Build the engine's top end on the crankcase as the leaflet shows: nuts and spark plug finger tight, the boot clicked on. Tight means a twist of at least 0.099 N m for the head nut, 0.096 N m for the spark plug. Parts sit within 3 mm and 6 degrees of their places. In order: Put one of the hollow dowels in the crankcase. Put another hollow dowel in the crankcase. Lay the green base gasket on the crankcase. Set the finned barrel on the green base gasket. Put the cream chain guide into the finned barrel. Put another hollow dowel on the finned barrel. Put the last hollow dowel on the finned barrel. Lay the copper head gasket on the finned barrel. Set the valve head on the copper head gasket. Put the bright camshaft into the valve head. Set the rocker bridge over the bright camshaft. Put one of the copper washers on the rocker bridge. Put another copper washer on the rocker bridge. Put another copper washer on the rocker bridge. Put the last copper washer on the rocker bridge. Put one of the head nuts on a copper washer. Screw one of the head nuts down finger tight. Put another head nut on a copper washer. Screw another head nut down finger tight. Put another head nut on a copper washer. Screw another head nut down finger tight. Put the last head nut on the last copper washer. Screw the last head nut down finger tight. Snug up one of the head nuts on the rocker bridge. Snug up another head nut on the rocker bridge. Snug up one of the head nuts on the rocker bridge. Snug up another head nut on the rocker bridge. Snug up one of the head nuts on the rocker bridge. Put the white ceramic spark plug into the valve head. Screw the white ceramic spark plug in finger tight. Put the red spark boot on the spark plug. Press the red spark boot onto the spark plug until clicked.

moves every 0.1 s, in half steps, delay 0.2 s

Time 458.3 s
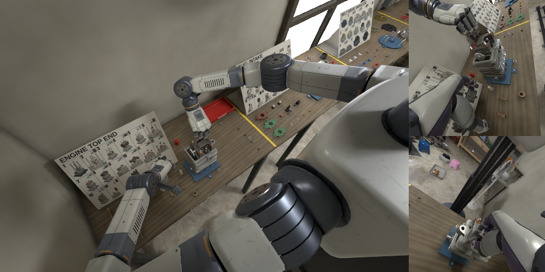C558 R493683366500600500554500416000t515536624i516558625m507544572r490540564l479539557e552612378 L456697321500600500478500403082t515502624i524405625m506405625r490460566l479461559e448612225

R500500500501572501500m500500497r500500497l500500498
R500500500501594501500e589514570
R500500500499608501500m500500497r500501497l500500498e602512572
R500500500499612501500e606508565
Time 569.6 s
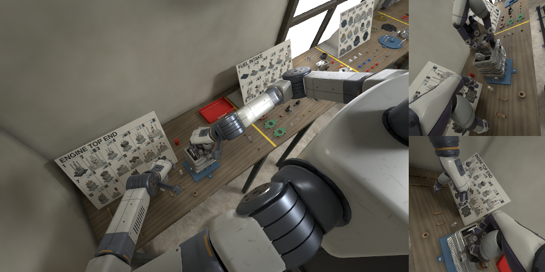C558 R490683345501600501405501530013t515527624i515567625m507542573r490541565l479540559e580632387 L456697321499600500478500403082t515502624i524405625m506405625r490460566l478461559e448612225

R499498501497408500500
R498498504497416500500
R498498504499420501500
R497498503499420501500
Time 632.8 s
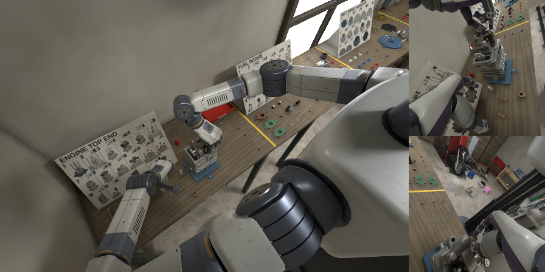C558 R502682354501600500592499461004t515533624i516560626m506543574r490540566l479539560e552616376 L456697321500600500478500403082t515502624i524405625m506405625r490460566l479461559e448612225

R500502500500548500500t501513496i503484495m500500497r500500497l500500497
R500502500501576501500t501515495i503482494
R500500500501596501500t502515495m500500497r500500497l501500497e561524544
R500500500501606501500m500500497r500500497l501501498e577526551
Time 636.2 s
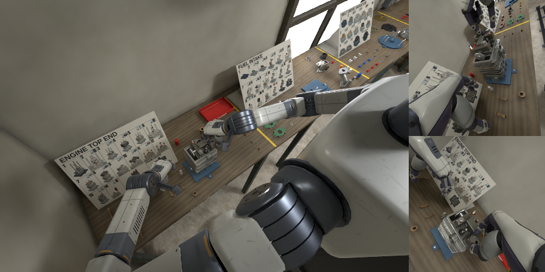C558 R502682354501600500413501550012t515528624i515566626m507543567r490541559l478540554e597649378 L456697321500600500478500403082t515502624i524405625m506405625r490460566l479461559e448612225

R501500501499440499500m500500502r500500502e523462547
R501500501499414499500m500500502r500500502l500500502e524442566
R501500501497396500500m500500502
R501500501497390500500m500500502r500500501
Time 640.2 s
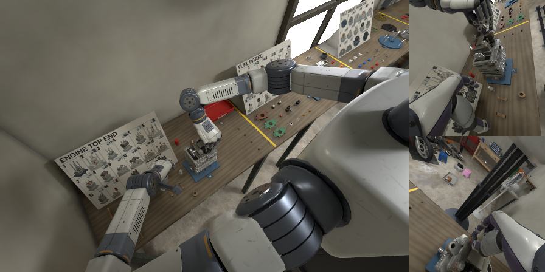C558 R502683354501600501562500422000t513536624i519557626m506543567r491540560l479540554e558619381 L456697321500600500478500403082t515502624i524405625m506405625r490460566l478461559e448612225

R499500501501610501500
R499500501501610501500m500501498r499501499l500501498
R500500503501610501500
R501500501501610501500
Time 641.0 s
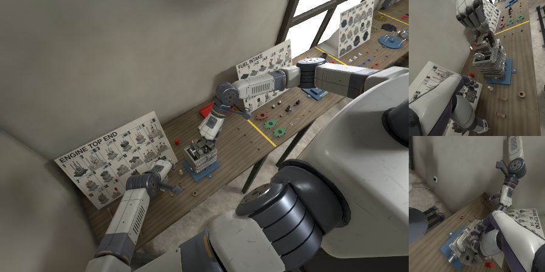C558 R502683354502600501431502428001t516535624i519557626m506545563r490542556l478542551e592627395 L456697321500600500478500403082t515502624i524405625m506405625r490460566l478461559e448612225

R500500500501610501500t506517494r500501500
R501500499503610503500
R500500500504610502500
R500498497504596502500
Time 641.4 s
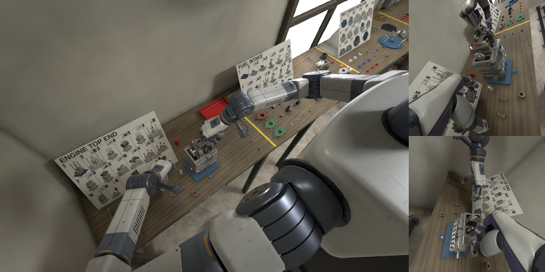C558 R502683354502600499401502490001t517535624i519557626m506545562r490543556l478542551e601637391 L456697321500600500478500403082t515502624i524405625m506405625r490460566l478461559e448612225

R500498497503574500500
R500500497503544500500
R499500499501520499500
hold
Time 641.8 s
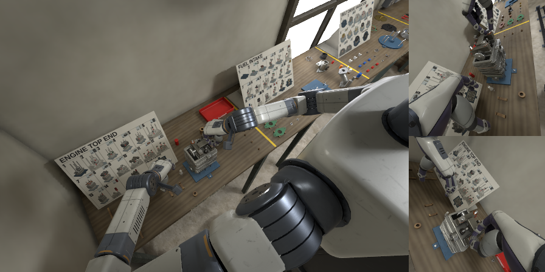C558 R502683354501600500409501542001t518535624i519557626m506545562r490543556l478542551e598649379 L456697321500600500478500403082t515502624i524405625m506405625r490460566l478461559e448612225

hold
Rt503515495i500485494
Rt502506498i500494498
Rt500499500i501501500
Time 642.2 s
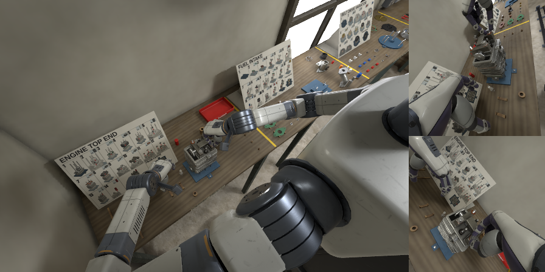C558 R502683354501600500413501550001t518535624i518557626m506545562r490543556l478542551e597650377 L456697321499600500478500403082t515502624i524405625m506405625r490460566l478461559e448612225

Rt500497500i502503500
Rt500496500i501504500
Rt499493500i499508500m500499504r500498503l500500502
Rt498496500i497507500m500498507r500497504l500499503
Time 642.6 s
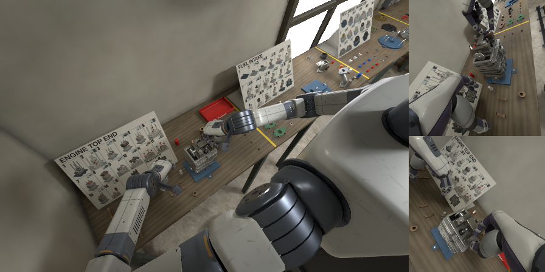C558 R502683354501600500413501550006t517532624i519559626m506545562r490543556l478542551e597650377 L456697321500600500478500403082t515502624i524405625m506405625r490460566l478461559e448612225

Ri497504500m500499508r500498507l501498506
R500500500500498500500m500500506r500499506l501498506
R500502500500484500500t499500500m500500505r500500505
R501502499500462500500i499500500l500500503
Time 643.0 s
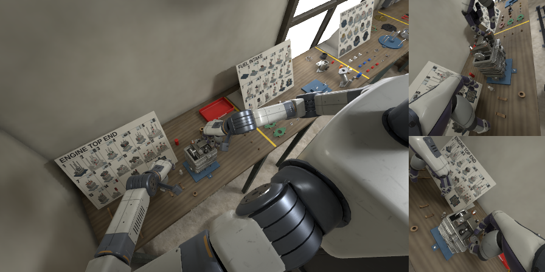C558 R502682354501600500413501550012t516527624i516566626m507543570r490540562l478540555e597650377 L456697321500600500478500403082t515502624i524405625m506405625r490460566l478461559e448612225

R501502499499434499500e524458551
R501502499499410499500e524440568
R501500501497394500500
R501498501497390500500
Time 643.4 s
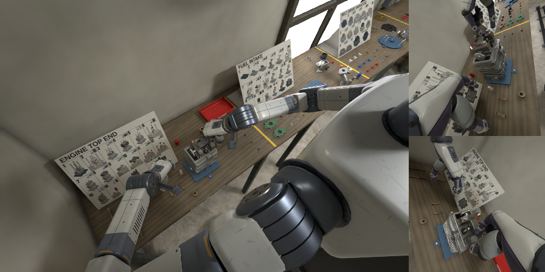C558 R502682353502600501403502523013t515527624i515566626m507543574r490540566l478539559e599647381 L456697321500600500478500403082t515502624i524405625m506405625r490460566l478461559e448612225

R500496503496392501500
R498496504497392500500
R497496503497392500500
R497496500497390500500
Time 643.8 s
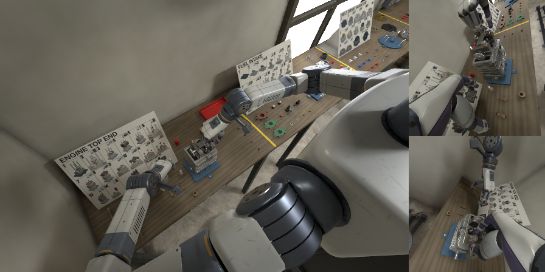C558 R502683354502600501411502454013t515527624i515566626m507543574r490540566l478539560e599633394 L456697321499600500478500403082t515502624i524405625m506405625r490460566l478461559e448612225

R499498499496390501500
R499498499497388500500
R499498499497388500500
R499498499499390499500
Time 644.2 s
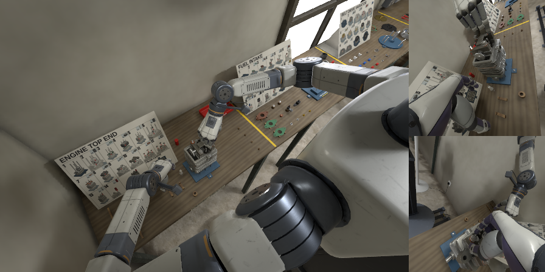C558 R502682354501600501463501407013t515527624i515566626m507543574r490540566l478539560e588626395 L456697321499600500478500403082t515502624i524405625m506405625r490460566l478461559e448612225

R500500500499390499500
R499500501499388499500
R500500500500388497500
R500500500500388497500e418466446
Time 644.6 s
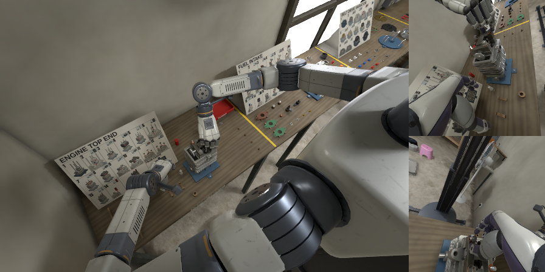C558 R502682354500600500534500406013t515527624i515566626m507543574r490540566l478539560e570623388 L456697321499600500478500403082t515502624i524405625m506405625r490460566l478461559e448612225

R500502500501404499500e436470456
R500502500501424499500e455476468
R501502501501454499500e475488480
R501502501501478499500
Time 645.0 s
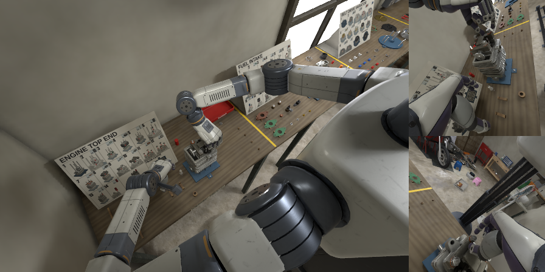C558 R502682354501600500585499448013t515527624i515566626m507543574r490540566l478539560e555617379 L456697321500600500478500403082t515502624i524405625m506405625r490460566l478461559e448612225

hold
hold
hold
Rt500505500i500494500
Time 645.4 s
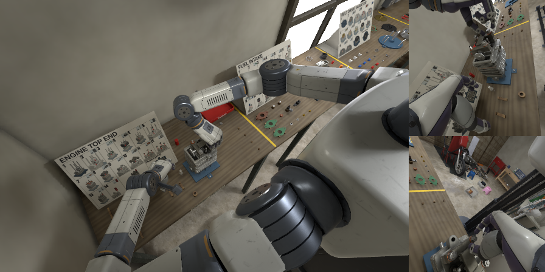C558 R502682354501600500592499462013t515527624i515566626m507543574r490540566l478539560e552616376 L456697321499600500478500403082t515502624i524405625m506405625r490460566l478461559e448612225

hold
Rt500505500i500493500
Rt500505500i501493500
R500500500t500504500i501493500
Rt500504500i500498499
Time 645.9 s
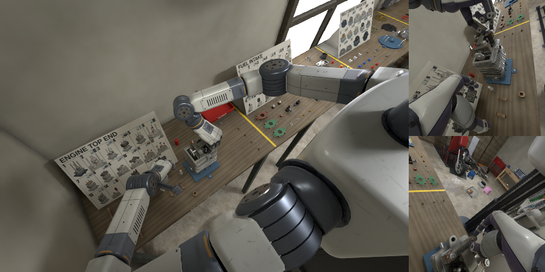C558 R502682354501600500592499462005t515532624i515560626m507543574r490540566l478539560e552616376 L456697321500600500478500403082t515502624i524405625m506405625r490460566l478461559e448612225

Rt500504498i501492497
Rt501511496i502486495m500500498r500500498l501500498
Rt502516494i504480493m500500497r500500497
Rt501516494i503480492m500500497l501500497
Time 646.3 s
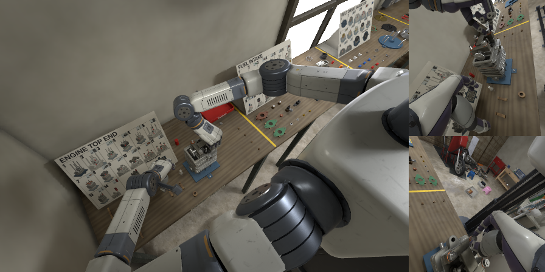C558 R502682354502600500592499461002t515534624i516559626m507543574r490540566l478539560e552616376 L456697321500600500478500403082t515502624i524405625m506405625r490460566l478461559e448612225

R499500501500506500500m500500497r500500497
R499500501500524500500m500500497r500500497l500500498
R497500500501548501500t503516495m500500497l500500498
R497500500501578501500m500500497r500500497l500500498
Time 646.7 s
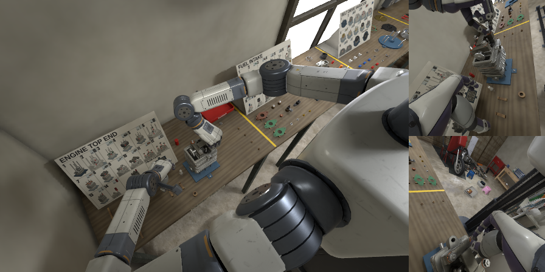C558 R502683354502600500591499459001t514535624i516557626m507543570r491540562l479540556e552616376 L456697321499600500478500403082t515502624i524405625m506405625r490460566l478461559e448612225

R497500500501598501500e563524545
R499500501500608503500m500500497r500501497l500501498e578526553
R499500501501612501500e588526554
R497500503501612501500e595530550
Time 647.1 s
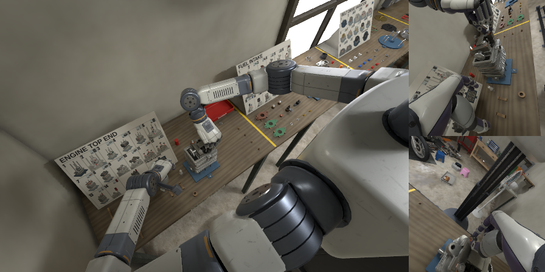C558 R502683354502600501560500420001t515535624i516557626m507544567r491540559l479540554e559619381 L456697321499600500478500403082t515502624i524405625m506405625r490460566l478461559e448612225

R497500503500614500500i503482493m500501498r499501499l500501498e601528545
R497500503500612503500e601526539
R498500504500612503500e600520532
R498500504501612501500r500501499
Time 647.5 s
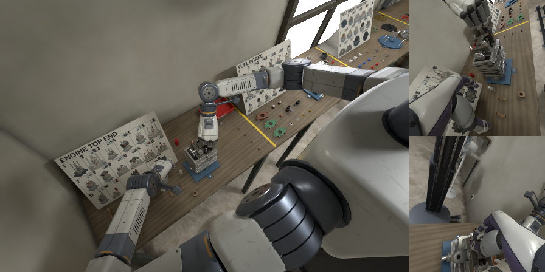C558 R502683353502600501491501400001t515534624i516557626m507544564r490541557l479541552e576624390 L456697321500600500478500403082t515502624i524405625m506405625r490460566l478461559e448612225

R500500503501612501500
R500502503501608501500e572540495
R500502503500608503500e561558477
R500502503501610501500e545570460
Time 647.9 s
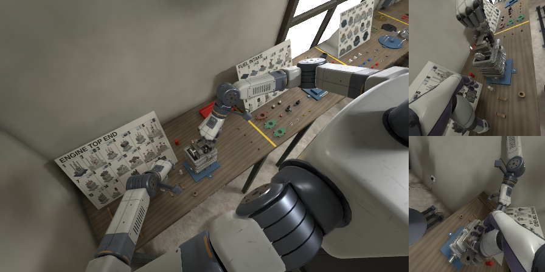C558 R502683353502600501428502431001t515535624i516557626m507545563r490542556l478541551e592627395 L456697321500600500478500403082t515502624i524405625m506405625r490460566l478461559e448612225

R500502503503610503500
R501502501503612500500
R501502501503608500500
R501502501503590500500
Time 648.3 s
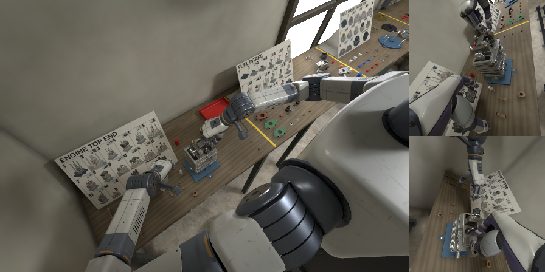C558 R502683353502600500401502485001t515535624i516557626m507545563r490542556l478541551e601639389 L456697321500600500478500403082t515502624i524405625m506405625r490460566l478461559e448612225

R501500501503568500500
R503500500503538500500t504517494r500501500
hold
hold
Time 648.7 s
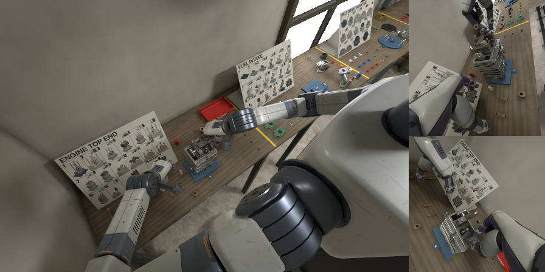C558 R502683354501600500410501544001t515535624i516557626m507545563r490542556l478541551e598650377 L456697321500600500478500403082t515502624i524405625m506405625r490460566l478461559e448612225

Rt503516494i503483493
Rt501508498i501492498
Rt500499500i500501500
Rt500497500i500502500
Rt500495500i500503499
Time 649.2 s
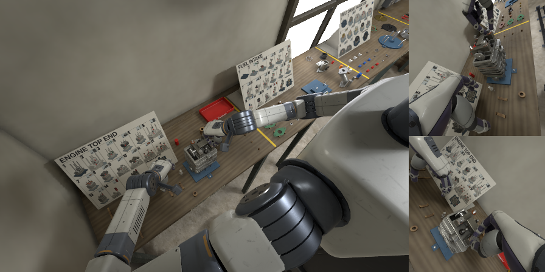C558 R502683354501600501413501550001t516535624i516557626m507545563r490543556l478541551e597651376 L456697321500600500478500403082t515502624i524405625m506405625r490460566l478461559e448612225

Rt500492500i499509499m500500502r500498502l500499501
Rt500495500i499509499m500497504r500497504l500499503
Ri499505500m500499507r500497504l501497504
Rm499500506r500499506l501500505
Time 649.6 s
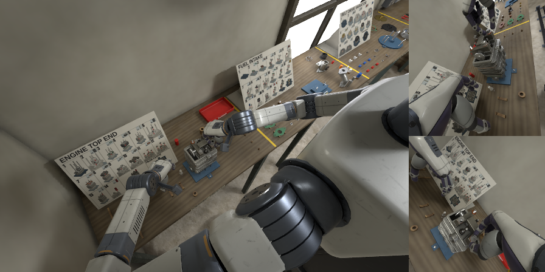C558 R502683354501600501413501550009t515530624i516562625m507545564r490542557l478541551e597651376 L456697321500600500478500403082t515502624i524405625m506405625r490460566l478461559e448612225

R499502501500488500500m499501506r500500505l501499505
R497502500499468499500i500499500m499501504r500501504
R497502500499438499500m500500503l500500502e520462550
R500502500499412499500r499500501l500500501e523442567
